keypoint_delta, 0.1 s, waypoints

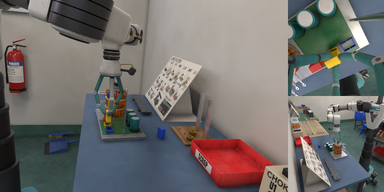R -109 296 783, 0 100 0, -69 0 -72, 15, tips 0 -15 198, 10 6 198, -13 7 198. Base. Camera 373, 2 27 96, 100 -9 0

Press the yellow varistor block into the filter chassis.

R500503498488499497507500516t500512496i489495496m515488493 B500500500
